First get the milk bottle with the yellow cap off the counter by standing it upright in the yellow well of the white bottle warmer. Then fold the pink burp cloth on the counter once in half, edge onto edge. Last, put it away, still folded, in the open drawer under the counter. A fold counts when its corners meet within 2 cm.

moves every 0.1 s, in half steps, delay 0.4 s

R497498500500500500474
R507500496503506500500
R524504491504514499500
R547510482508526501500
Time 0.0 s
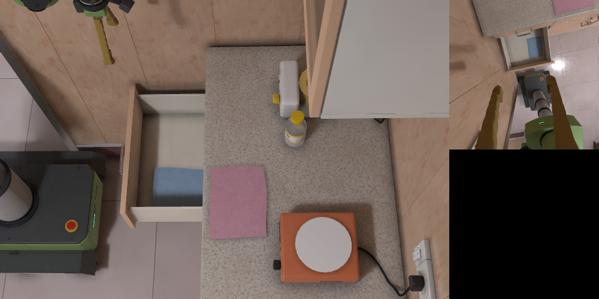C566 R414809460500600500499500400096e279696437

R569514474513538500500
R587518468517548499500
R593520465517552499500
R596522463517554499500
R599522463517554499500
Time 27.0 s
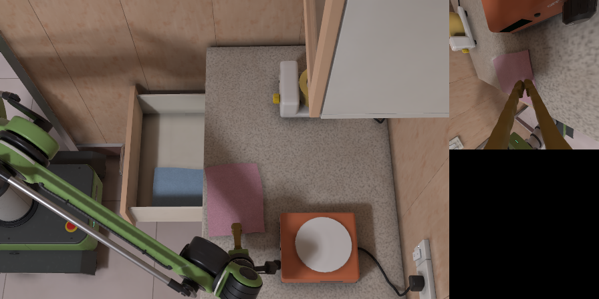C566 R488878363495571571505571430000e372788382

R492482563462500498540
R494488569462500498540
R493494573462500498535
R492498576462500498500
R495500576462500498500
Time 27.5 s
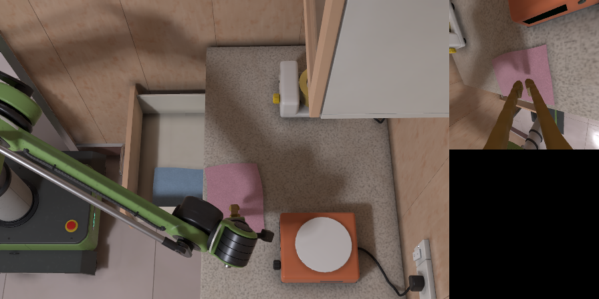C566 R487874374497586551505551414010e366772394

R495498573462500498500
R496498571465500498500
R495498561470500498500
R497498547476500499500
R497498534483500498500
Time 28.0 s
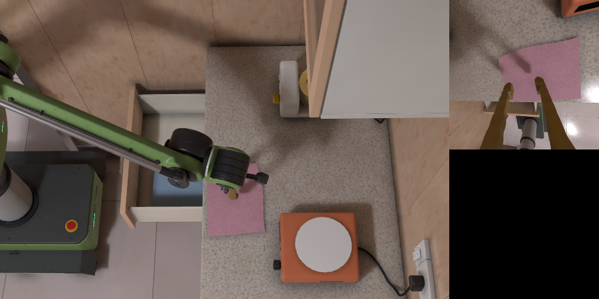C566 R486874394499598519506519402049e358756413

R496498524489500499500
R497498513
hold
R499496498500500500500
hold
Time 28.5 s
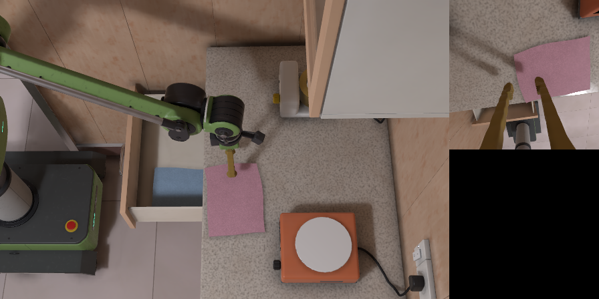C566 R485874407501600496506496400049e354751426

R499500498
R497512497
R497526497500498500500
R497532497
R497530497
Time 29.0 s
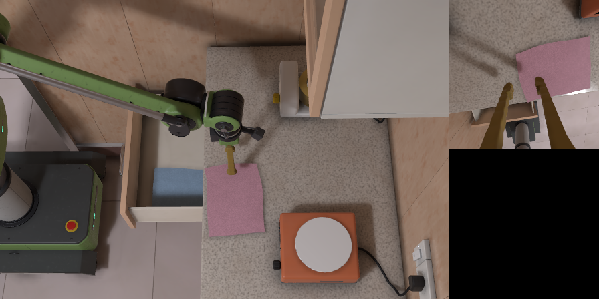C566 R485874408500600494506494400049e354750427

R497522497
R497518500
R497516500
R498514501
R500508500
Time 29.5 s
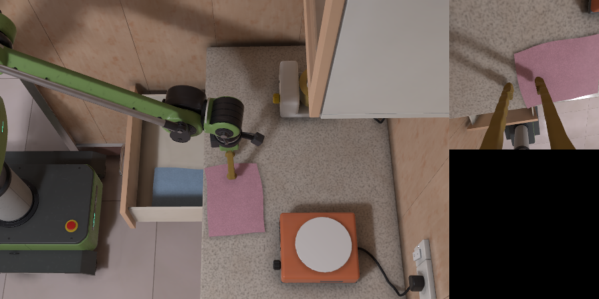C566 R485881407500600494507494400049e356752427

hold
hold
R500506500500500500494
R500506500499500498489
hold
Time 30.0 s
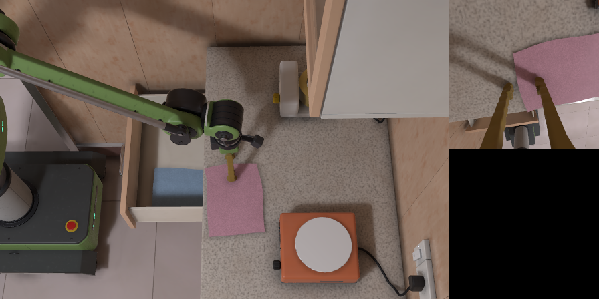C566 R484884407500600494507494400049e358754426

R499508498497500500484
hold
R499508496496500501488
hold
R500508497494500499493
R499508496493500498500
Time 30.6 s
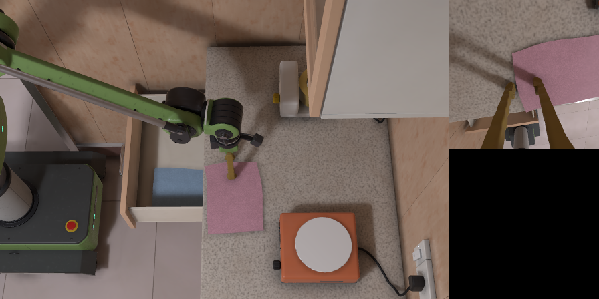C566 R484884408501600493507493401037e358753427

R499508496492500499490
R501508494493500501500
R501508494492500499492
R501508494490500498500
R501508494489500499493
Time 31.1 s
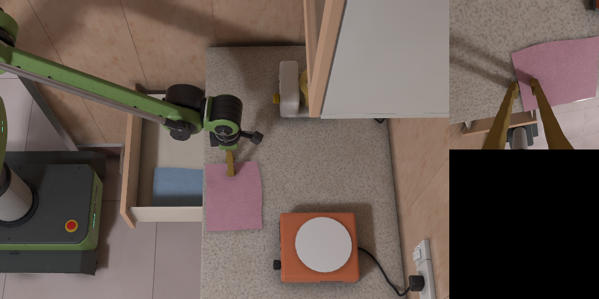C566 R484884408501600490507490401026e358753428

R501508494489500499500
R501508494489500499495
R501508494487500500500
R501508494487500500500
R499508496486500499500
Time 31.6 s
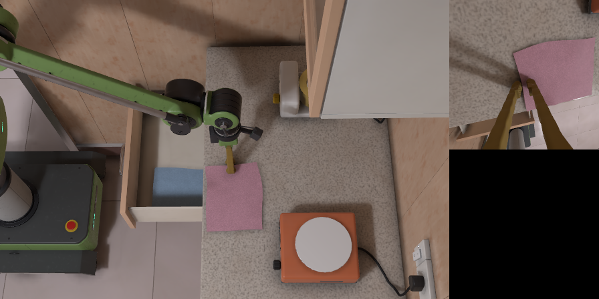C566 R484884408501599483507483402011e358753430

R499508496487500497500
hold
R499508493498500501490
R499508493501500502500
R499508493503500500500
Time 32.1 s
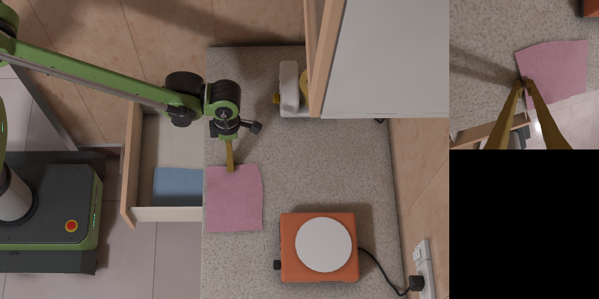C566 R484884408502596473507473404006e358753432

R501502494507500499500
R499494493510500500500
R500484490518500500500
R498472491525500503500
R500468490531500503500
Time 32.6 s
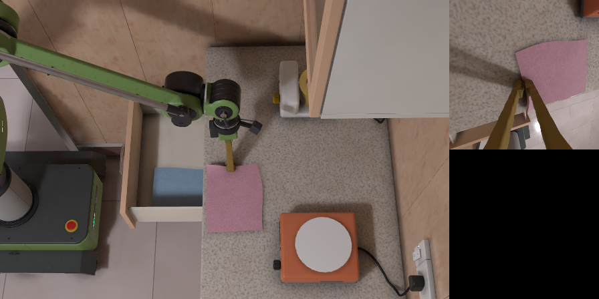C566 R484884408502596474507474404001e358753432

R500464490533500502500
R500458484533500502500
R499452483531500500500
R500458482526500500500
R499464483521500501500
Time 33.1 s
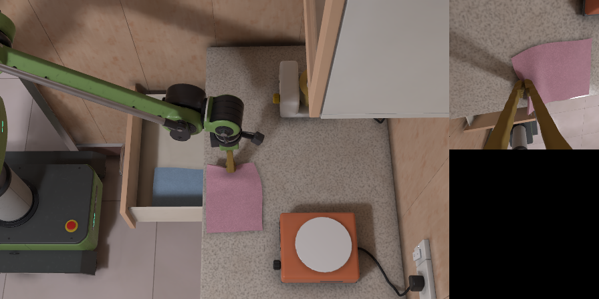C566 R485879406500600494508494400000e356752427

R498474488516500500500
R498484491511500501500
R499490498
hold
hold
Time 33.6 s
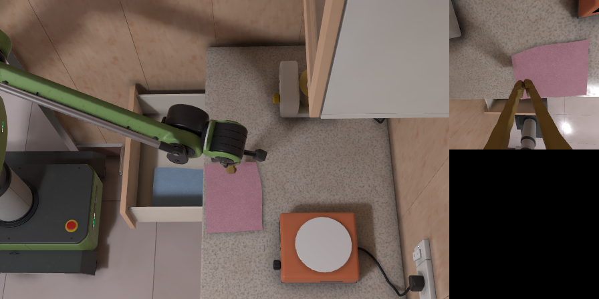C566 R485869402499598518507518402000e355752419

hold
hold
hold
R498508504494502499540
R496518508487502497540
R496526514483502498540
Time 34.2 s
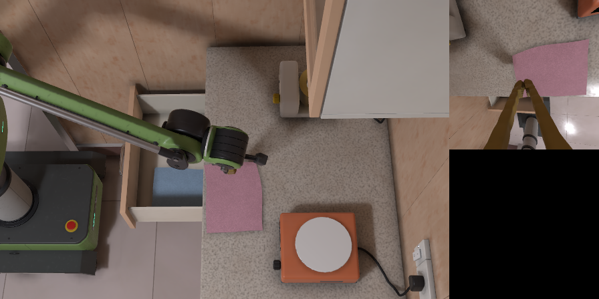C566 R485867401498598521507521403000e355752418

R497530515482502500540
R497534515479502499540
R497530515479502499540
R496528514482502500500
R498526510484502500500
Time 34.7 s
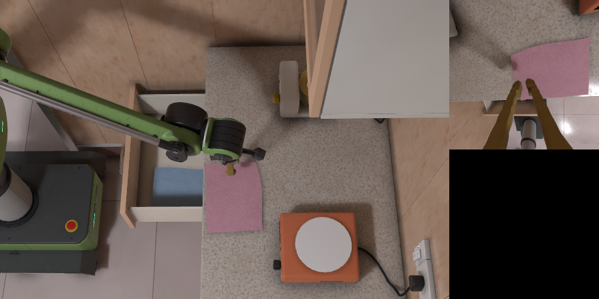C566 R484872403499599512506512401013e354752420

R497522505
R498518504497500500500
R498520501
R498516501
R497508500
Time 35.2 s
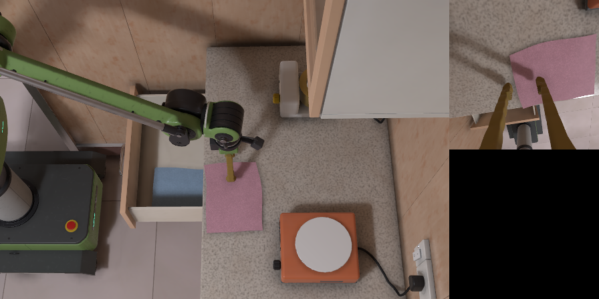C566 R484881406500600496504496400057e356752425

R498502501
hold
hold
R500502500500500500494
R500502500500500500489
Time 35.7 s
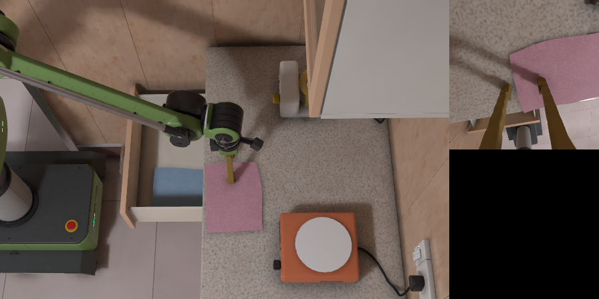C566 R484884407500600495505495400058e358754426

hold
R499502498499500498487
R499504498
R499504498500500500494
R499504498
R499504498500500500500
